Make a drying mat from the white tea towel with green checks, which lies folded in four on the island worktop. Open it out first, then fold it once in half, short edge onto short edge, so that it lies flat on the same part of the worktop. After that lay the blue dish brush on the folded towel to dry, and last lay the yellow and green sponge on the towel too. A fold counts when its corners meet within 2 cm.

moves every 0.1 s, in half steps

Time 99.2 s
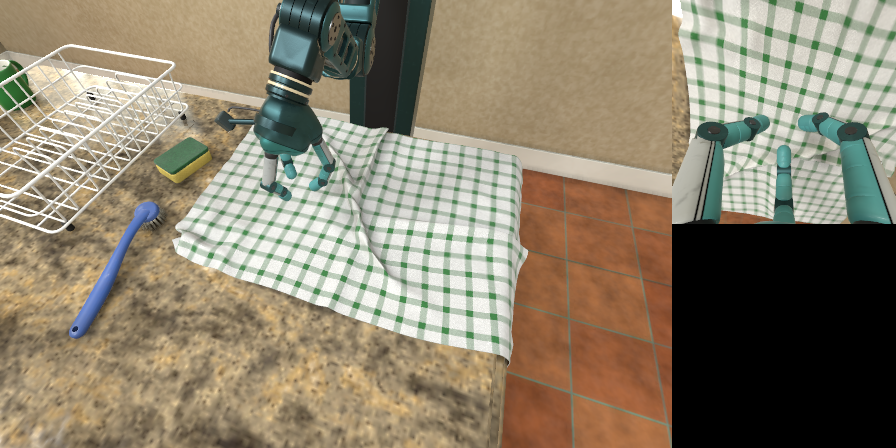C552 R475608356500600499560501580042t500471652i525514652m475515652e502586422

R409504569501522499500t500497501
R408504570501520499500
R408504570501518501500
R411502570501518501500
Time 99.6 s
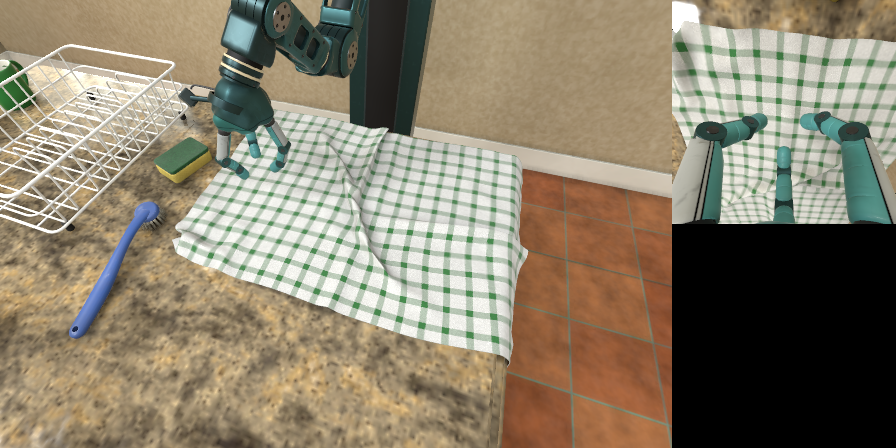C552 R457609370500600500570500571046t500469653i527515652m473515652e493590429

R413502567501518501500
R426504557500514500500
R444502543500510500500
R468500525
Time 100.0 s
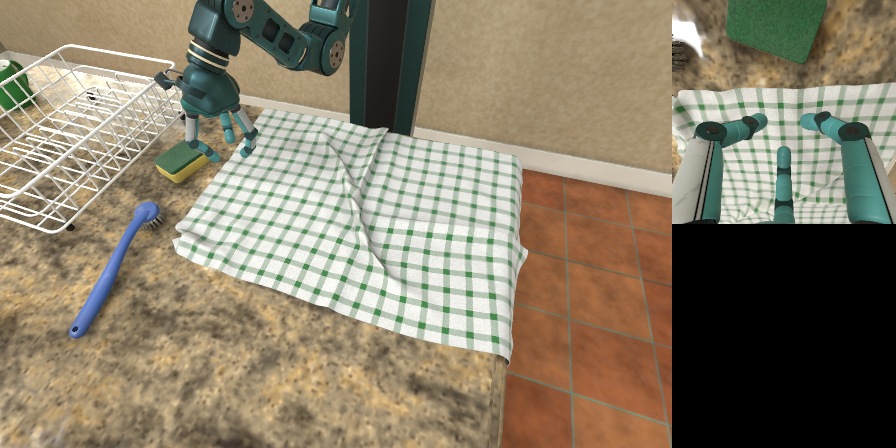C552 R443609381500600499577500564046t500469653i527515652m473515652e486592435

R488500510501502501500
hold
hold
R496522502500502500500
